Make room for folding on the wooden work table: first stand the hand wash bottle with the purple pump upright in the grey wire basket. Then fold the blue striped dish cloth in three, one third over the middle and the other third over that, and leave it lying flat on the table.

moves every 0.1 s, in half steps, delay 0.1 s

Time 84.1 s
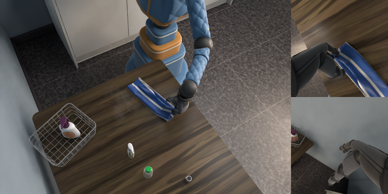C560 R415645493500600500413500451096t517487622i529606623m506607625r482607621e451645566 L540777405453571553454429554015t517479623i526428625m506469579r487459566e581733466

L513492515m500499498
L513494515m500499498e514498505
L509496511m500499498e512496501
Lm500499498
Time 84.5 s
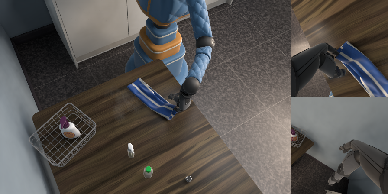C560 R415645493500600500413500451096t517487622i529606623m506607625r482607621e451645566 L543776408453571553454429553015t517479623i526428625m506467576r487459566e584733468

Lm500499498
Lm500499498
L502496504m500499498
L507496508m500499498
L509498513m500499498e514496503
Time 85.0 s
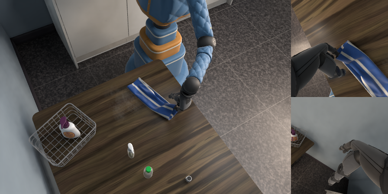C560 R415645493500600500413500451096t517487622i529606623m506607625r482607621e451645566 L543776408453571553454429553016t517479623i526428625m506466573r487459566e585733468

L509498515m500498498e520492503
L511498515e520492503
L511498513500500500500m500498498e518494503
L509498513e516494503
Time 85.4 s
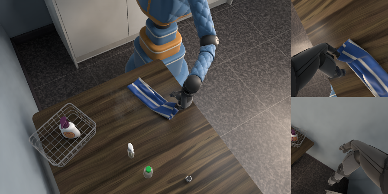C560 R415645493500600500413500451096t517487622i529606623m506607625r482607621e451645566 L545776410453571553454429553017t517479623i526428625m506464570r487459566e589732470

hold
hold
hold
hold
hold
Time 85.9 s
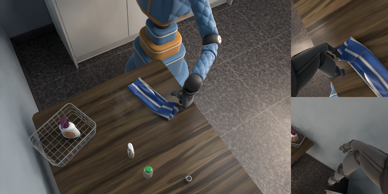C560 R415645493500600500413500451096t517487622i529606623m506607625r482607621e451645566 L546776412453571553454429553018t517479623i526428625m506462569r487459566e591732471

L496502502
L492506501
L490506497
L489500493
L487498491
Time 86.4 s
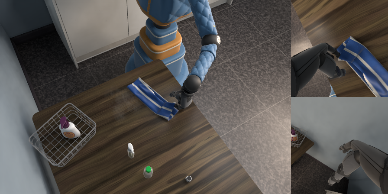C560 R415645493500600500413500451096t517487622i529606623m506607625r482607621e451645566 L545778411453571553454429553018t517479623i526428625m506462569r487459566e590732470

L487498493
L494498496
hold
hold
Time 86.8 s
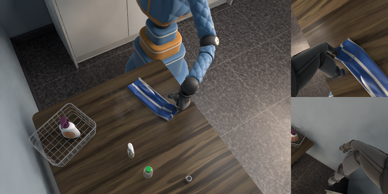C560 R415645493500600500413500451096t517487622i529606623m506607625r482607621e451645566 L542778409453571553454429553018t517479623i526428625m506462569r487459566e588731468

hold
Lt501492501i500504501
hold
Lt501491500
Lt502489499i500504500
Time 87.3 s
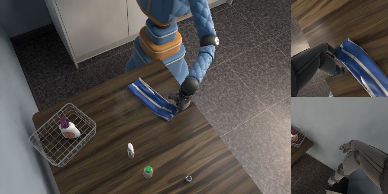C560 R415645493500600500413500451096t517487622i529606623m506607625r482607621e451645566 L542778409453571553454429553009t518472624i525431626m506462569r487459566e588731468

Lt502489499i500504500
Lt502491499i500504500
Lt501495500i500504500
Lt500498500i500505500
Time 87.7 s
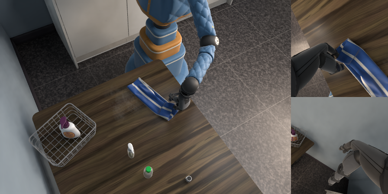C560 R415645493500600500413500451096t517487622i529606623m506607625r482607621e451645566 L542778409453571553454429553000t520461623i525435626m506462569r487459566e588731468

Li499506499
Li499506499
Li499507498
Li499506498
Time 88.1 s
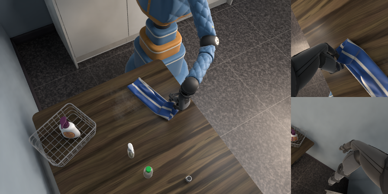C560 R415645493500600500413500451096t517487622i529606623m506607625r482607621e451645566 L542778409453571553454429553000t520460623i524442625m506462569r487459566e588731468

hold
hold
hold
hold
